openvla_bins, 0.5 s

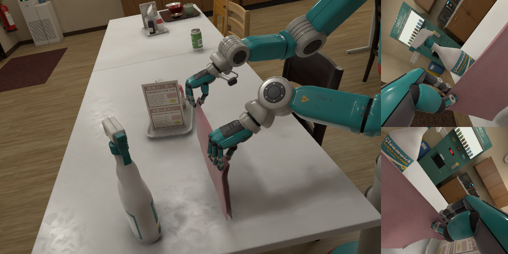R 8 -57 811, -15 87 47, -97 -4 -22, 0, tips 10 17 82, 13 28 81, 2 27 83, -8 28 81, -18 30 72. L 51 64 604, -14 87 47, 97 4 22, 0, tips 10 -18 82, 13 -28 81, 4 -28 82, -8 -29 81, -18 -30 72. Camera 531, -15 -84 -52

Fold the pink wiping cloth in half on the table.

175 141 145 127 124 136 0 128 128 128 128 128 128 128 128 128 128 128 128 128 128 128 174 141 146 126 123 136 0 128 128 128 128 128 128 128 128 128 128 128 128 128 128 128
